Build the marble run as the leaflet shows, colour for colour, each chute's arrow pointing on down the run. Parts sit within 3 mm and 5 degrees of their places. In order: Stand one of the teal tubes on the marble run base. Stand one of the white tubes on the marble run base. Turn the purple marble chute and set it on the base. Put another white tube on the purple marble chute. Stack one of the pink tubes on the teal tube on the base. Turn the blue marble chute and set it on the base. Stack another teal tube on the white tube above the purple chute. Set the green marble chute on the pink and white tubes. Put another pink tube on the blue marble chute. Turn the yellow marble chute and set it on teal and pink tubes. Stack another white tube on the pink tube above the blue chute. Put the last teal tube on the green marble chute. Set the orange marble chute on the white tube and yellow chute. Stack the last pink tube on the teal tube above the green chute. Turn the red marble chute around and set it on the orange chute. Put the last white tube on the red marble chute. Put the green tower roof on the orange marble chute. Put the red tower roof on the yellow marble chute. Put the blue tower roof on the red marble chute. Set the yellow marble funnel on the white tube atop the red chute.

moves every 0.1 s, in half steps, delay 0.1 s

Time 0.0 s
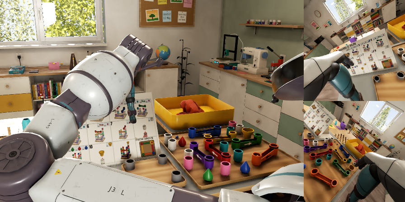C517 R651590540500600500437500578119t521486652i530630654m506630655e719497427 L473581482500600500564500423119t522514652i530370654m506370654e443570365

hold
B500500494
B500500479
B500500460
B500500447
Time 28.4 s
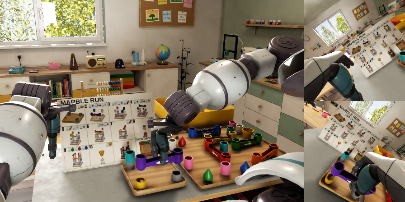C517 R510623478502600501469500595020t522539653i534579655m509579654e616535500 L418600468495598520524521405119t522514652i530370654m506370654e438586324

Rt502519494
Rt502520493
Rt502521493i498490497m499490496
R502510499
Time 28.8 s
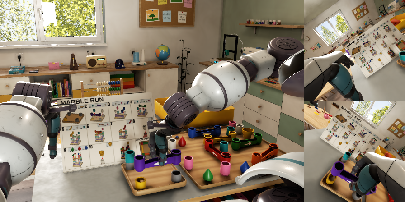C517 R509624478501600501467500594019t522539653i534578655m509579654e616535501 L418600468495598521524521405119t522514652i530370654m506370654e438586324

R505528493500502500500t502521493i498489497
R507540492
R504540494500502500500t502522493i499488496e488516504
R502532499e492510502
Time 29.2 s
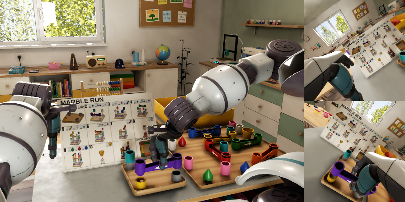C517 R509629477501600501468500595019t522539653i533579655m508579654e615538501 L418600468495598520524521405119t522514652i530370654m506370654e438586324

R500522500
R500514500
R500510500
R500512500
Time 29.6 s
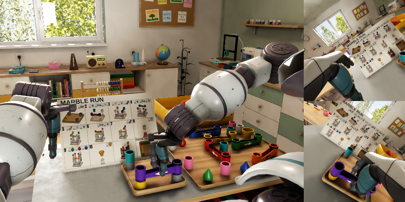C517 R510634477501600501468500595019t521539653i534578654m508579654e614540502 L418600468495598520524521405119t522514652i530370654m506370654e438586324

R500510500
R500506500
R500502500
hold
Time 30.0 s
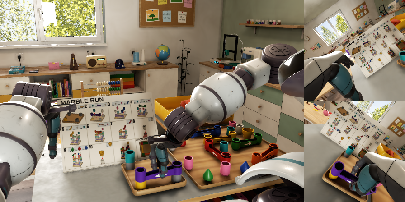C517 R510635477501600501468500595019t521539653i534578654m508579654e613541502 L418600468495598520524521405119t522514652i530370654m506370654e438586324

hold
Rt501511497i499494498m500495498
Rt500501500i500500501m500499500
Rt500499500i500501500m500501500
hold
Rt500499500i500501500m500501500
R500498500i500501500m500501500
R500482500t500495500i500505500m500505500
R501464502t500498500i500501500m500502500
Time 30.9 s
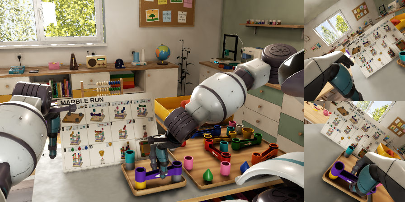C517 R510636477501600501468500595024t521536653i534581655m509581654e613541502 L418600468495598520524521405119t522514652i530370654m506370654e438586324

R505442504t500496500i500503500m500504500e521468493
R515434512t500494500i500506500m500506500e532462492
R534438532500496500500t500493500i500507500m500506500e564466503
R557454554498494501500e595492519
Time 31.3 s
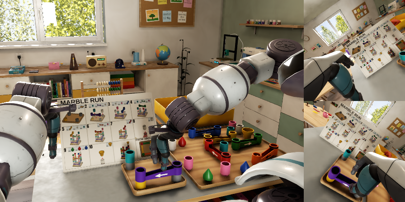C517 R511626478501600501468500595034t521531653i534585655m509586654e617536501 L418600468495598521524521405119t522514652i530370654m506370654e438586324

R573472577498490501500t500497500e623538538
R580490594499486498500
R575504606499484498500
R566508610500482500500e622534514
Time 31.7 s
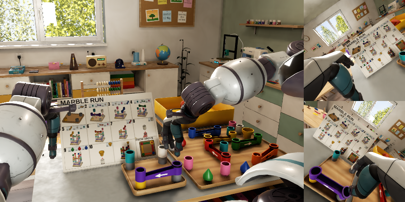C517 R522619489501600500463500593043t521526653i534590655m509590654e639540507 L418600468495598521524521405119t522514652i530370654m506370654e438586324

R551512613500482500500e606534509
R540514617500482500500e586536505
R525516622500482500500e564540506
R509514626501480502500e543536505
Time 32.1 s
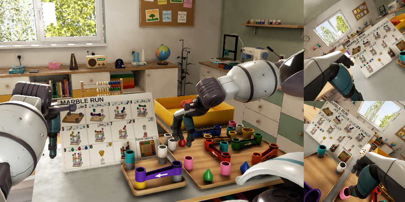C517 R535621514502600500450501587044t521526653i534590655m509590654e660547509 L418600468495598521524521405119t522514652i530370654m506370654e438586324

R491512626501480502500e516526505
R478514624501482502500e491530509
R466514621501484502500e470528511
R456518615501484502500e455528512
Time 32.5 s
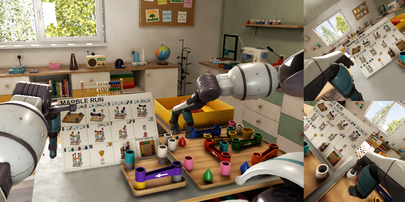C517 R534624539502600499439502579044t521526653i534590655m509590654e664553510 L418600468495598520524521405119t522514652i530370654m506370654e438586324

R451518602501488502500e441528512
R454520585501492502500e440526511
R462520558501494502500
R474520533
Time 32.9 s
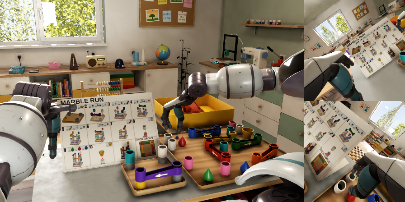C517 R526628560502600498432502573044t521526653i534590655m509590654e654559512 L418600468495598520524521405119t522514652i530370654m506370654e438586324

R487514514
hold
hold
hold
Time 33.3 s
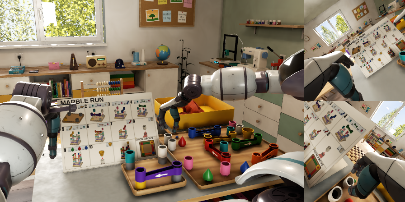C517 R523631564501600499431502572044t521526653i534590655m509590654e650561513 L418600468495598520524521405119t522514652i530370654m506370654e438586324

R500500500
R500510500
R497526499501498502500
R495542498
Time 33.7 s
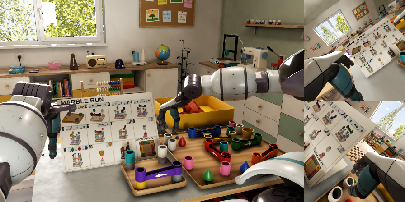C517 R523631564501600499431501572044t521526653i534590655m509590654e650561513 L418600468495598521524521405119t522514652i530370654m506370654e438586324

R497548499e493518504
R500544500
R500530500
R500518500
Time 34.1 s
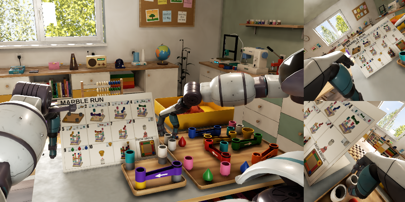C517 R522640564500600499430501572044t521526653i534590655m509590654e650565514 L418600468495598520524521405119t522514652i530370654m506370654e438586324

R500508500
hold
hold
hold
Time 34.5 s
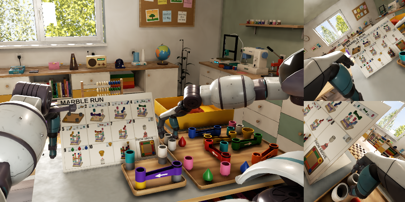C517 R522642564500600499430501572044t521526653i534590655m509590654e650566514 L418600468495598520524521405119t522514652i530370654m506370654e438586324

Rt500504500i500495500m500497500
Rt500505500i500494500m500495500
Rt500505500i500494500
Rt500504500i500494500m500495500
Rt500504500m500495500
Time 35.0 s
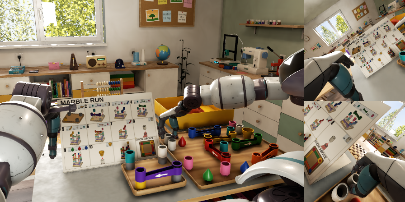C517 R522642564500600500430501572034t521531653i534584655m509585654e650566514 L418600468495598520524521405119t522514652i530370654m506370654e438586324

Rt501500500i500498500m501500500
Rt501512497i499494498m500496498
R500496500t502523493i498489496m500491496
R500480500t502527492i498487496m499489496
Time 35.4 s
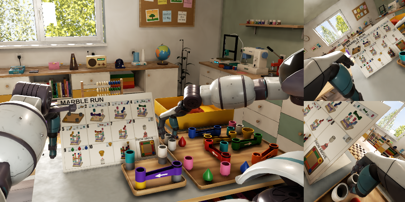C517 R522642564500600500430501572030t522532653i534582655m509583654e650566514 L418600468495598520524521405119t522514652i530370654m506370654e438586324

R500460500t502524493
R500434500t502524493i498486496m499488496e502466495 Le500502500
R500416496m500488496e503456492
R506412481t502523493m500489496
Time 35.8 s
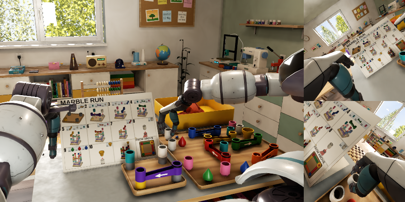C517 R522635564500600499430501572027t522534652i534581654m508582654e650563513 L418600468495598520524521405119t522514652i530370654m506370654e438586324

R515424459499498498500t502520495i498489497m500491497
R525442426499492498500t501514497i499492498m500493498e546466490
R527452400500488500500t501516496i498491498e553468489
R529470382500484500500t501518495i498490497m500492497e553474489
